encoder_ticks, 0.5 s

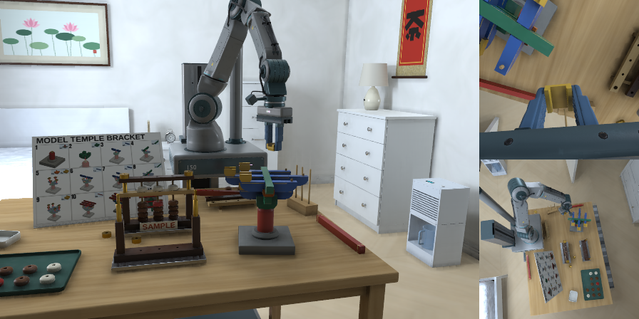R joints -69 20 -52 124 22 45 68, 412 159 1017, 0 1 -100, -90 -43 0, 31. Torso joints 561. Base. Camera 1556 -215 1217, -95 22 -20, 23 97 1
1258,2271,1454,3463,2301,2566,2817,31,561,0,0,2048

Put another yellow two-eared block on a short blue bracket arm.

1376,2417,1442,3272,2408,2687,2932,26,560,0,0,2048
